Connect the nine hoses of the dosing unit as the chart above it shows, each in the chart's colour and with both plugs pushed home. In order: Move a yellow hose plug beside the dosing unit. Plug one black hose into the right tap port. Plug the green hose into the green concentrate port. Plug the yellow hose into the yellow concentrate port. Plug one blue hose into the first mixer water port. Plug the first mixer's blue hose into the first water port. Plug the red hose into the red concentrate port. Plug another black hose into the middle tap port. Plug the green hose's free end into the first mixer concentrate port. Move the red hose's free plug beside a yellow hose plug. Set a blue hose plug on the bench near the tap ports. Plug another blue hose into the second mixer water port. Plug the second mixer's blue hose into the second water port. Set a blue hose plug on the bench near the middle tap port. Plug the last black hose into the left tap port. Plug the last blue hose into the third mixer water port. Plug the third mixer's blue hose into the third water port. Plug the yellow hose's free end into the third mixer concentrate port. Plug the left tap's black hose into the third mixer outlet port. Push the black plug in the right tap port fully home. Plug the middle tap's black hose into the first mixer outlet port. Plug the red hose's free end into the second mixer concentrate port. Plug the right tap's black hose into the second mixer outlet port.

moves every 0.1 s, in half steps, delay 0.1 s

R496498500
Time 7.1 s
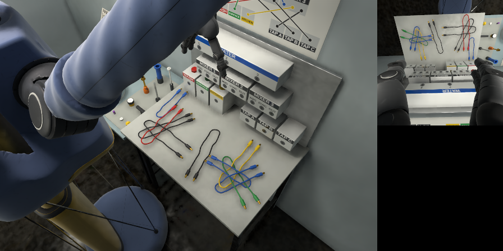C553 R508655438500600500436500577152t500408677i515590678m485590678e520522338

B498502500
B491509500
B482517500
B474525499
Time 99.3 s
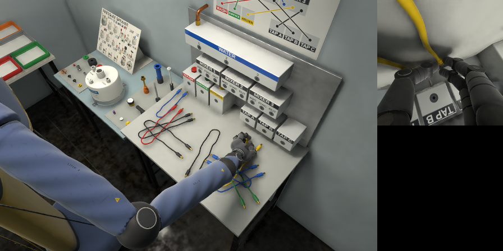C553 R560784435539556573437459566003t500486676i515514678m485508677e456680306

R496476498
R494474496
R494474498
R496474498
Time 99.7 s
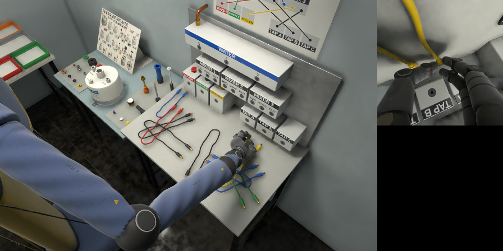C553 R559780434540556573437459566003t500485676i515513678m485508677e457678304

R496474498
R496478500
R496482500
R496484500
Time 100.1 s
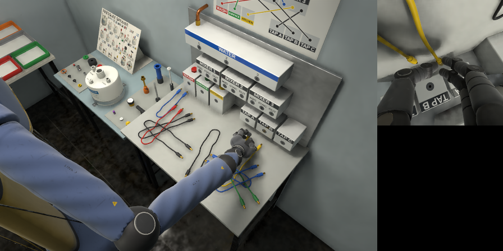C553 R559776434540556573437459566003t500485676i515513678m485508677e457675301

R496488500
R496492500
hold
hold
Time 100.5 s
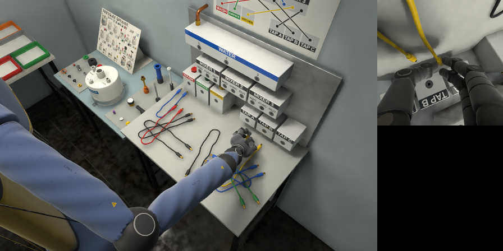C553 R559774434540556573437459566003t500485676i515513678m485508677e457674301

hold
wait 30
Rt500506498i500493497m500498499
Rt500510497i500490496m500495498
Rt500511496i500489495m500494497
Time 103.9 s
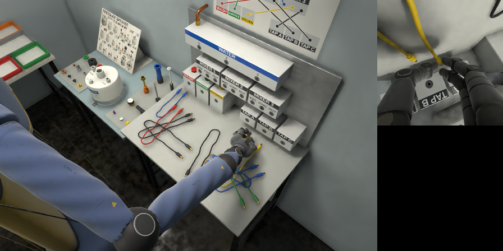C553 R559774434539556573437459566003t500485676i515513678m485508677e457674300

Ri500488495
Ri500487495m500497499
hold
hold
hold
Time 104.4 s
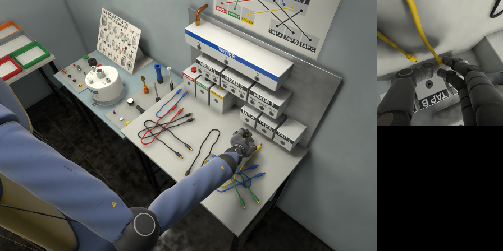C553 R559774434539556573437459566000t500487676i515513678m485502675e457674300

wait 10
R490494506
R482490512500502500500
R472486519498504500500
R464482523498506500500
R455478531498506500500
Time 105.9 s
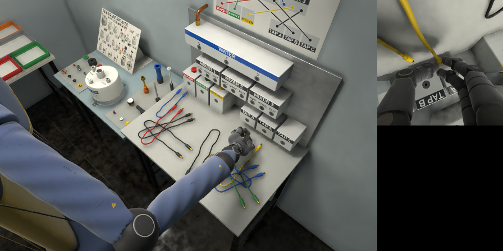C553 R556773436540556572438459567000t500487676i515513678m485502675e456674300

R447476537498506502500
R443474539498506502500
R443476539498508502500
R443478541498508502500e500504506
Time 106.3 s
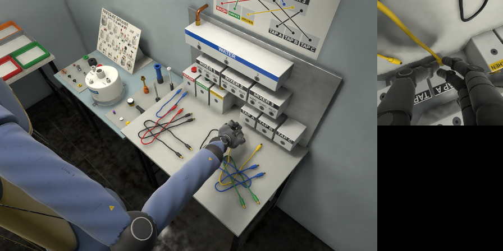C553 R545769443543558569442459570000t500487676i515513678m485502675e455674298

R445480545498508502500
R447482547498508502500
R447488549498506502500
R451488549498506502500
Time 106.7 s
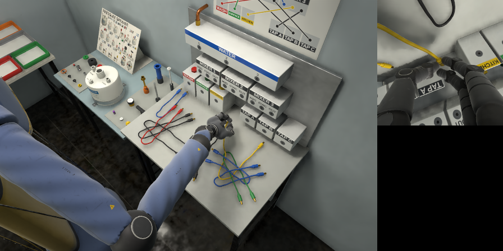C553 R534766452546560566447460574000t500487676i515512678m485502675e455676299

R451490551498508502500
R451492555498508502500
R453496555496508502500
R453496559496508502500e503530544
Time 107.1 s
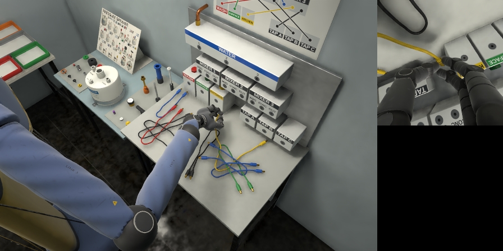C553 R524765463549561562451460578000t500487676i515512678m485502675e454682305

R455496557498508502500
R465498551498508502500
R477498542498506502500
R493498530
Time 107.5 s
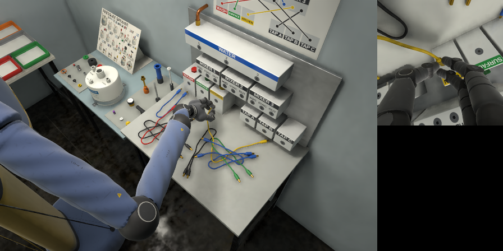C553 R516765474551563558457461581000t500487676i515512678m485502675e454688314

R502498522
R506498510
hold
hold
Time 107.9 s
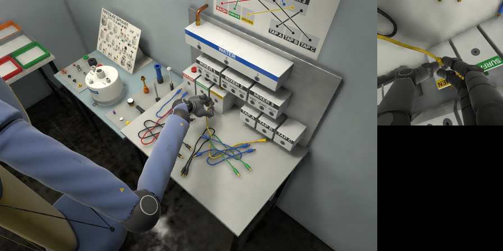C553 R516765479551564557458461582000t500487676i515512678m485502675e455691319

hold
hold
R496496502500502500500
hold
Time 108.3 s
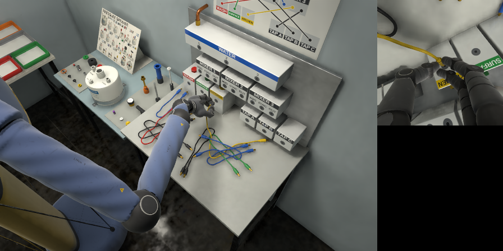C553 R516765479551564557458461582000t500487676i515512678m485502675e455691319

R498496500
hold
hold
hold
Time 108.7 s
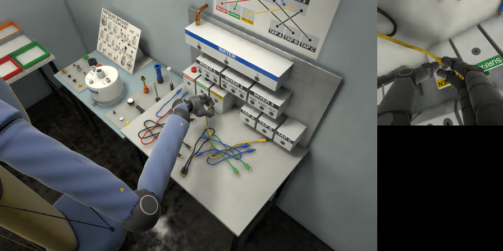C553 R516765479552564557458461582000t500487676i515512678m485502675e455691319

hold
R496496502498502500500
R496496504498502502500
R498494504496502504500
